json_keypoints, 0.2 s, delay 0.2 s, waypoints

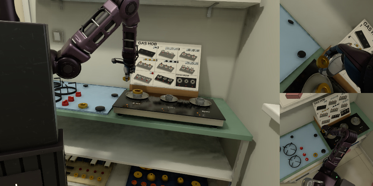R 303 -483 154, 17 -6 -98, 92 -36 18, 34, tips 13 15 104, 20 64 105, 5 61 105, -8 36 47, -18 35 43. Base. Camera -664 -162 417, 87 -37 -33, -37 -93 6
{"arm": {"points": [283.0, -475.4, 272.5, 278.3, -472.8, 149.5, 328.1, -492.4, 159.3], "thumb": [12.6, 15.1, 104.3], "index": [19.9, 63.5, 105.1], "middle": [5.1, 60.8, 104.9], "ring": [-8.1, 35.9, 46.9], "little": [-18.3, 34.8, 42.7]}, "base": [0.0, 0.0, 0.000]}

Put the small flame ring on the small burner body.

{"arm": {"points": [219.6, -544.9, 273.5, 214.8, -543.8, 152.0, 250.9, -559.2, 156.8], "thumb": [13.7, 29.1, 101.3], "index": [18.9, 55.1, 103.5], "middle": [5.1, 54.6, 103.0], "ring": [-8.2, 36.0, 46.7], "little": [-17.8, 34.0, 43.4]}, "base": [0.1, 0.9, 0.001]}
